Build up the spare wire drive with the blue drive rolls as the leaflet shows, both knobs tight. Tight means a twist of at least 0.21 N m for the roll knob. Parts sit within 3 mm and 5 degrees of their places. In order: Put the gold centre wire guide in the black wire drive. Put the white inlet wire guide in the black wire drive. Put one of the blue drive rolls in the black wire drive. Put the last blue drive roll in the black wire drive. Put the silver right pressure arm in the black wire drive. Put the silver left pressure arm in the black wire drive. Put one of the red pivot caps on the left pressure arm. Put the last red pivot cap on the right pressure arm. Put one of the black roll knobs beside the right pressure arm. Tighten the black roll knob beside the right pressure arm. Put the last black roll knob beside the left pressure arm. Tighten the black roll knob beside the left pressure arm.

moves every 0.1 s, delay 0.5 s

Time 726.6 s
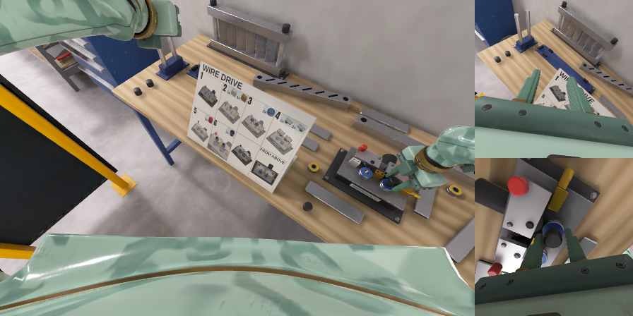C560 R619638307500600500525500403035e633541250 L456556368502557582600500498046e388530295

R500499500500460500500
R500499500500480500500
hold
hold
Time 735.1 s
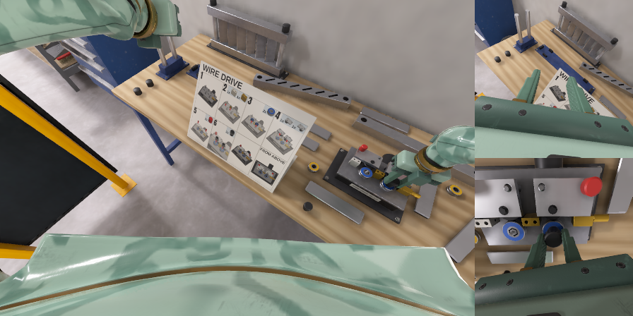C560 R619638307500600500581500441026e633541251 L456556368502557582600500498046e388530295

R501499498500553499500
R501499498500553500500
R501499497500553499500
R501499497500553499500e500497502
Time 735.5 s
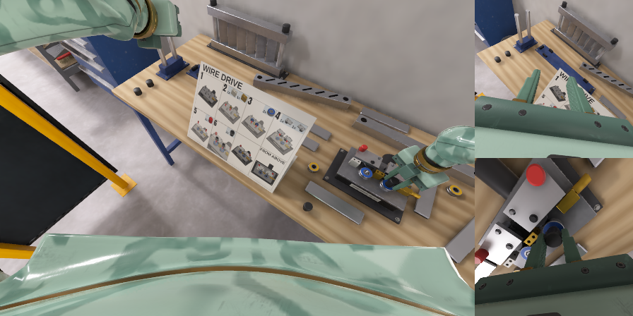C560 R619639308499600500514500401026e633541251 L456556368502557582600500498046e388530295

R501499497500552500500
R500499497500553499500
R500499496500553499500
R500499496500552500500
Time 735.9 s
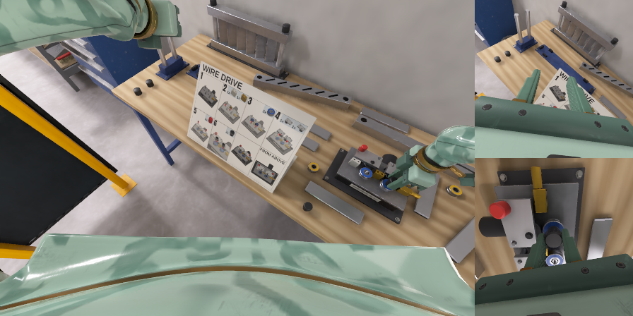C560 R619639308499600500439499421026e633541251 L456556368502557582600500498046e388530295

R499499496500552500500
R499499496500553500500
R499499496500553500500
R498499496500553500500e500497502
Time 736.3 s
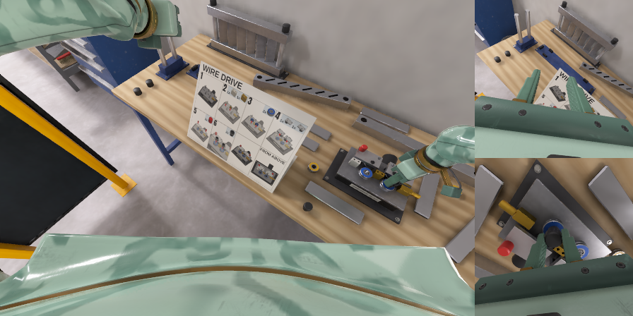C560 R619639308499600500401499489026e633540251 L456556368502557582600500498046e388530295

R498499497500552500500
R498499497500552500500
R498499497500552500500
R498499497500553500500
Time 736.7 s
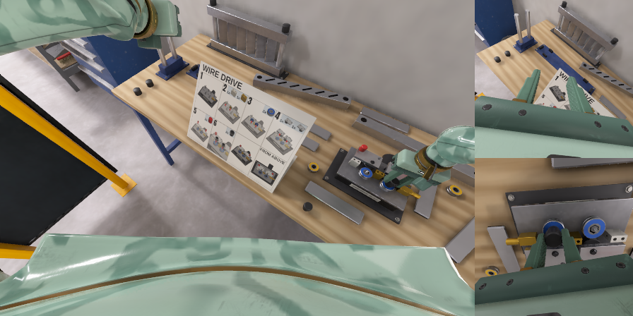C560 R620639308500600501423499563026e633540251 L456556368502557582600500498046e388530295

R498499498500553500500
R498499498500549500500
R498499499500530500500
R498499499500510500500
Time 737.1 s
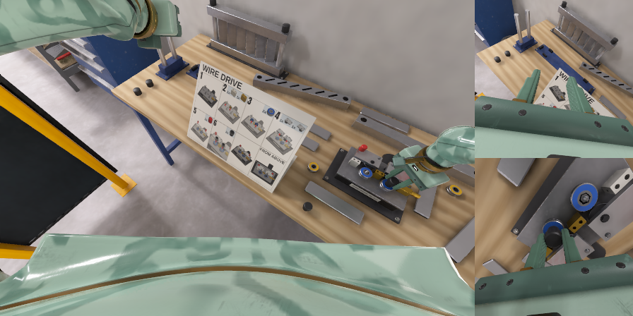C560 R620639308500600500491500600026e633540251 L456556368502557582600500498046e388530295

hold
R498499499500500500500
hold
R498499499500500500510
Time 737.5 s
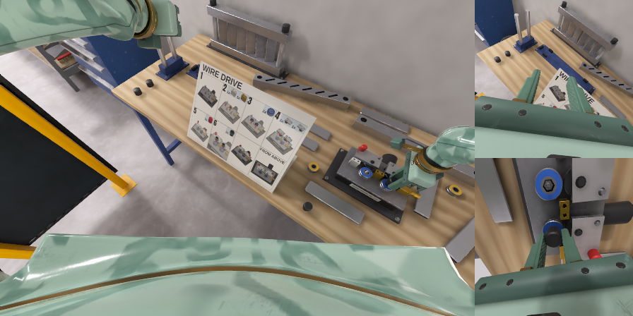C560 R620639307500600500561500580026e633540251 L456556368502557582600500498046e388530295

R498499499500499500509
hold
hold
R500500500500496500500
R500500500500478500500
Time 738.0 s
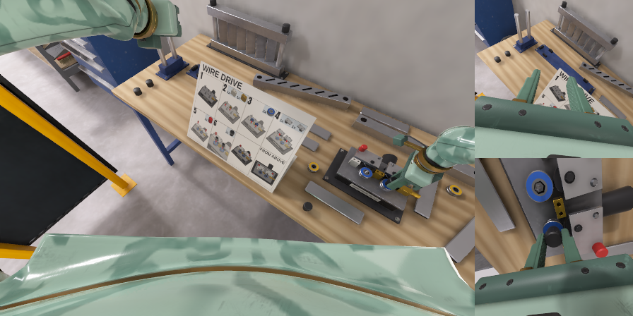C560 R620639307500600500564500577026e633540251 L456556368502557582600500498046e388530295

R500500500500458500500
R500499499500450500500e500498501
R500499499500448500500
R499500500500447500500
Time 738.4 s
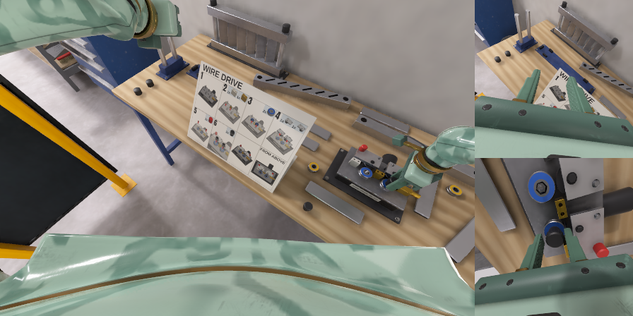C560 R619638307500600500563500578035e633540251 L456556368502557582600500498046e388530295

R500500499499447500500
R500499500499448500500
R500500500500448500500
R500500499500448500500
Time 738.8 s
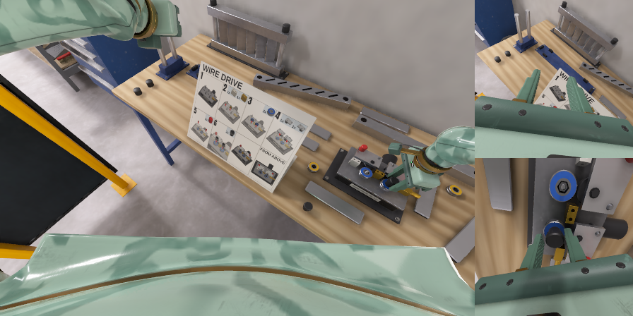C560 R619638307500600500506499600035e633540251 L456556368502557582600500498046e388530295

R500499500500447500500
R500500499500447500500e500498502
R500500500500448500500
R499499500499448500500
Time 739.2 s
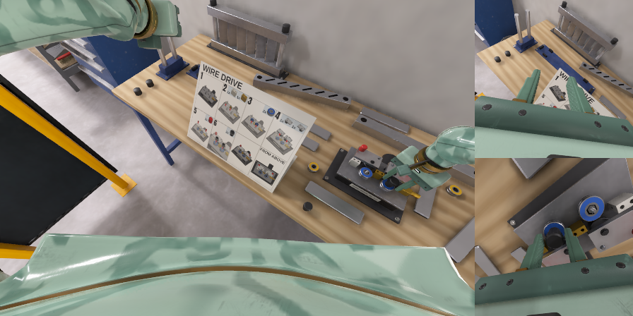C560 R619638307500600500440500580035e633540251 L456556368502557582600500498046e388530295

R500500499499448500500
R500499500500448500500
R500500499500447500500
R500499500500447500500
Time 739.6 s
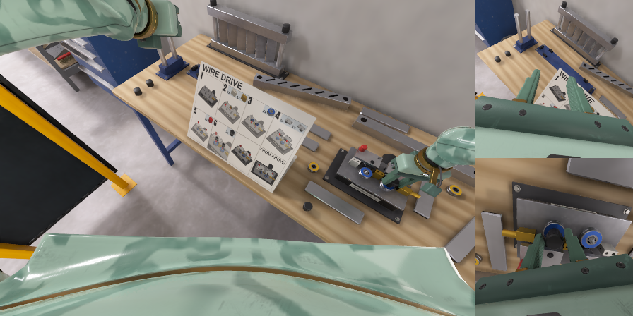C560 R619638307500600501400500503035e633540251 L456556368502557582600500498046e388530295

R500500500500448500500
R500500499500447500500
R500499499500447500500e500497501
R500499500500447500500
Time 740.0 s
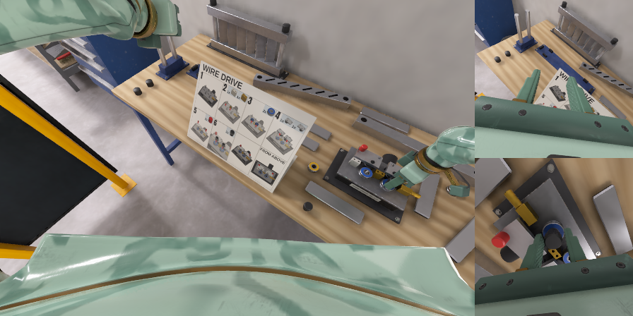C560 R619638307500600500428500430035e633540251 L456556368502557582600500498046e388530295

R500499500500447500500
R500500499500448500500
R500500500500448500500
R500500500500448500500
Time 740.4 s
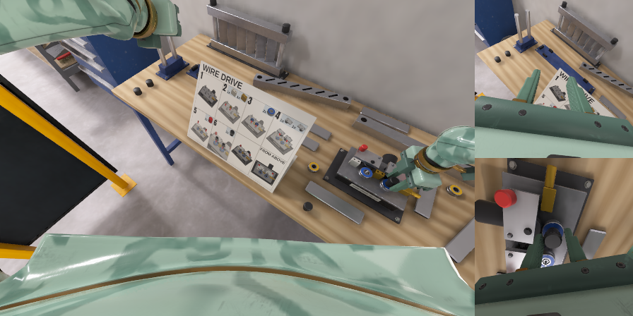C560 R619638307500600500500500400035e633540251 L456556368502557582600500498046e388530295

R500500500500452500500
R500499500500470500500
hold
hold
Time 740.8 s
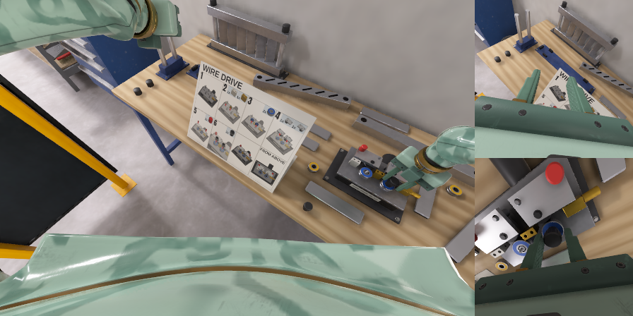C560 R619638307500600500572500431035e633541251 L456556368502557582600500498046e388530295

R500500499500500500465
hold
hold
hold
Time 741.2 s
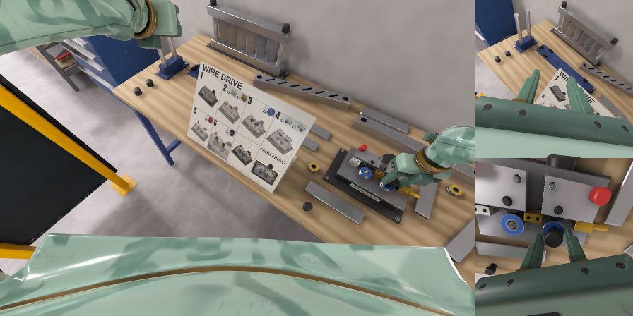C560 R619638307500600500598500480035e633541251 L456556368502557582600500498046e388530295

R500500500500504500500
R500500500500522500500
R500500500501542500500
R500500500501551500500e500497502
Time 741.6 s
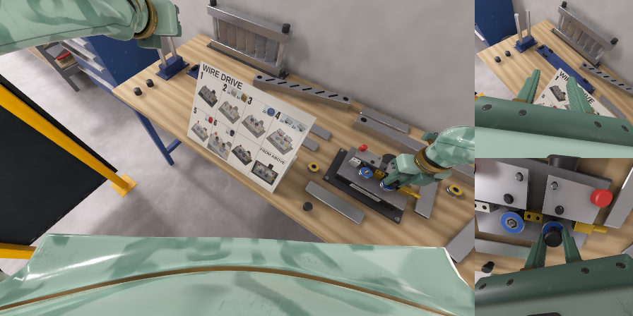C560 R619638307500600499598500480026e633541251 L456556368502557582600500498046e388530295

R500500500500552500500
R500500499500553500500
R501500499501553500500
R501500499501552500500
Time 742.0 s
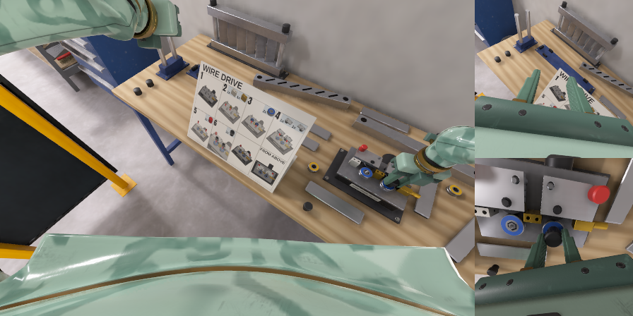C560 R619638307500600499591500458026e633541251 L456556368502557582600500498046e388530295

R501500499500552500500
R501500498500552499500
R501500498500553499500
R501500497500552499500e500497501
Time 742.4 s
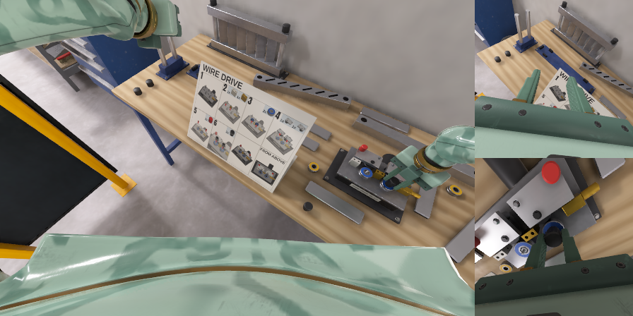C560 R619638307500600499533500406026e633541251 L456556368502557582600500498046e388530295

R501500497500552499500
R501500497500553499500
R500500496500553499500
R500500496500553499500
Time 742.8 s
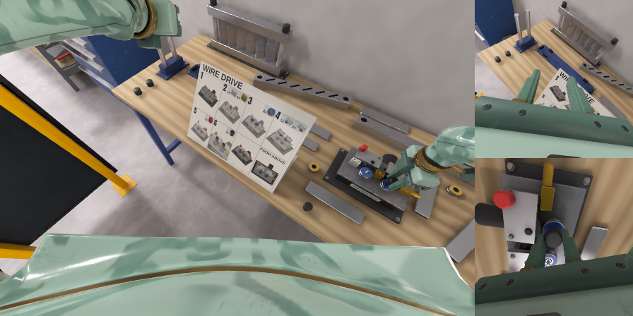C560 R619638308499600500456499410026e633541251 L456556368502557582600500498046e388530295

R500500496500552500500
R499500496500552500500
R499500496500553500500
R499500496500553500500e500497502
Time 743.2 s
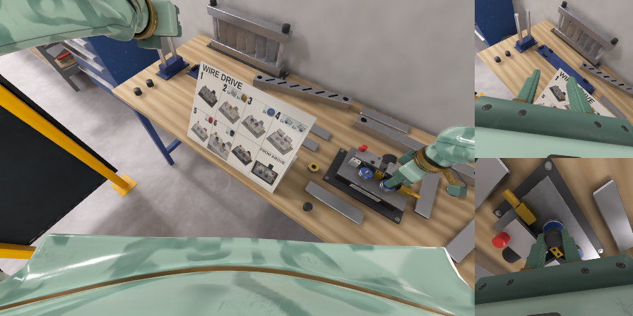C560 R619639308499600500405499469026e633540251 L456556368502557582600500498046e388530295

R498499496500552500500
R498499497500552500500
R498500497500553500500
R498500497500552500500
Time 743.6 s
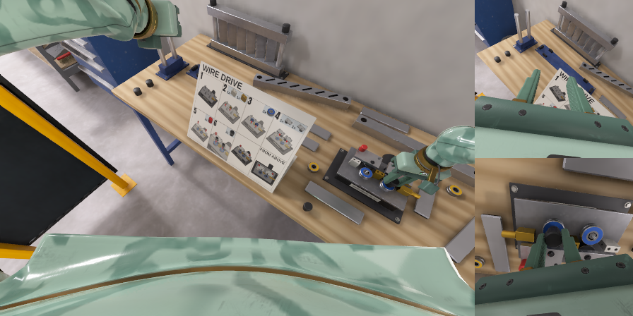C560 R620639308500600501412499547026e633541251 L456556368502557582600500498046e388530295

R498500497500552500500
R497500498500552500500
R497499498501549500500
R498499499501530500500
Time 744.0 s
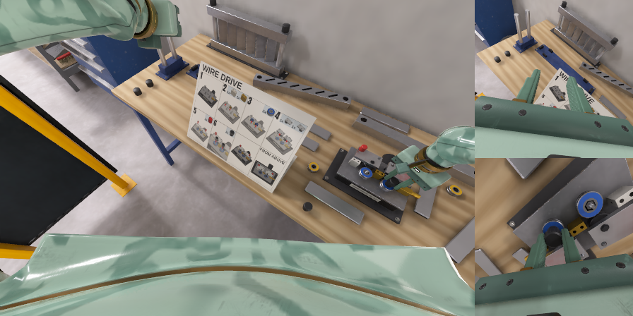C560 R620639308500600500472500596026e633540252 L456556368502557582600500498046e388530295

R498499499501510500500
hold
hold
R498499499500500500510
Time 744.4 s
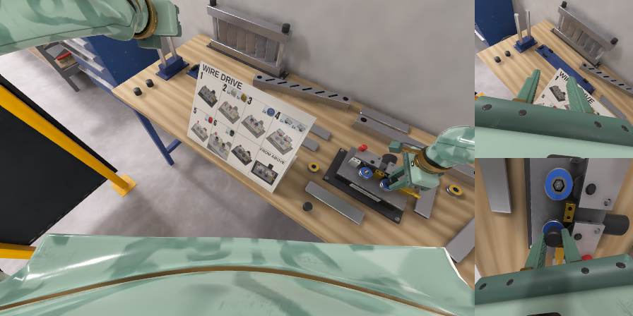C560 R620639307500600500549500587026e633540251 L456556368502557582600500498046e388530295

R498499499500500500509
hold
hold
R500500500501496500500
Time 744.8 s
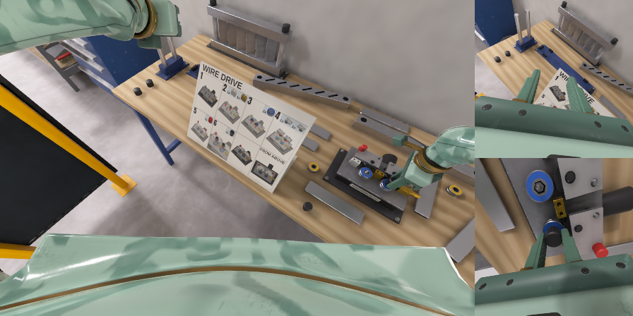C560 R620639307500600500564500577026e633540251 L456556368502557582600500498046e388530295

R500500500501477500500e500497501
R500500500500458500500
R500499500500449500500
R500500499499448500500
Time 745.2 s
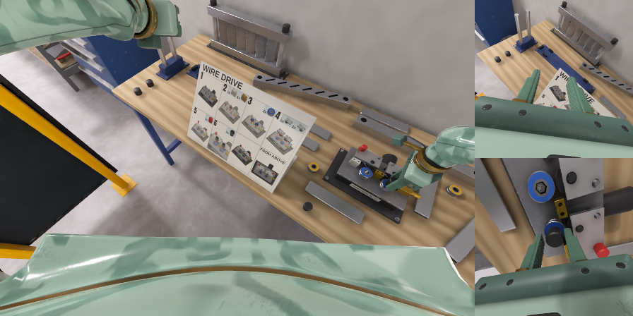C560 R619639307500600500564500577035e633540252 L456556368502557582600500498046e388530295

R500500499499448500500
R499499500500447500500
R500499500500447500500
R500500500500448500500
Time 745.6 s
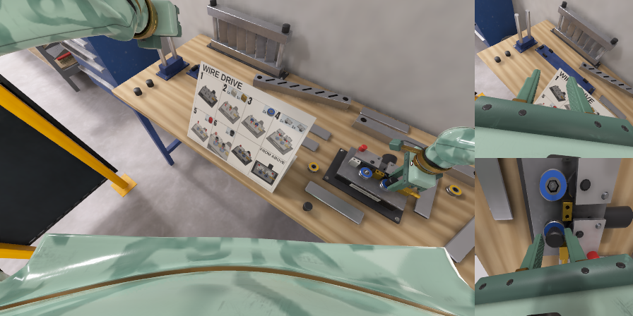C560 R619639308500600500526500597035e633540252 L456556368502557582600500498046e388530295

R500500500500448500500
R500500499500447500500e500498502
R500499500500447500500
R499499500500448500500
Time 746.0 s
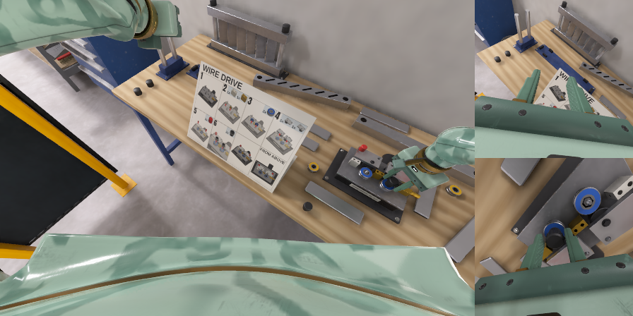C560 R619639307500600500448500586035e633540251 L456556368502557582600500498046e388530295

R500500499499448500500
R500500499499447500500
R500500500500447500500
R500499500500448500500
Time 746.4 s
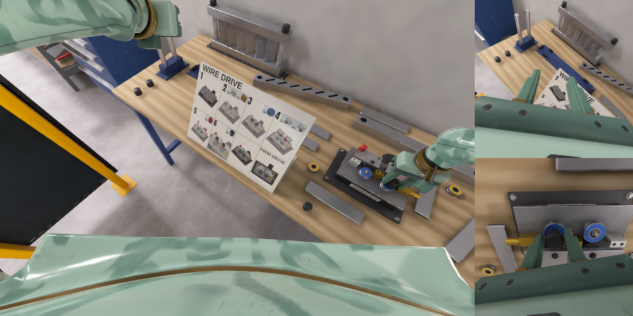C560 R619639307500600501403500523035e633540251 L456556368502557582600500498046e388530295

R500499499500448500500
R500499500500448500500
R500500500500447500500e500497501
R500500500500447500500
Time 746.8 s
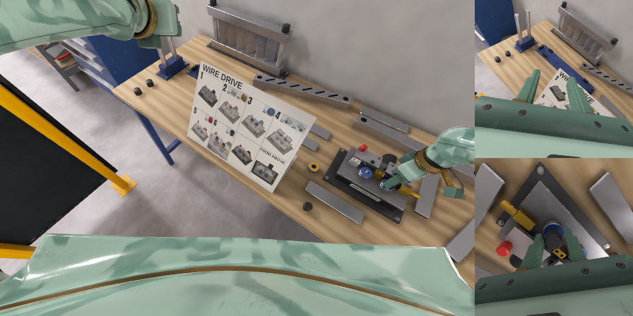C560 R619639307500600500411499455035e633540251 L456556368502557582600500498046e388530295

R500499500500448500500
R500500499500448500500
R500500499500448500500
R500499500500447500500
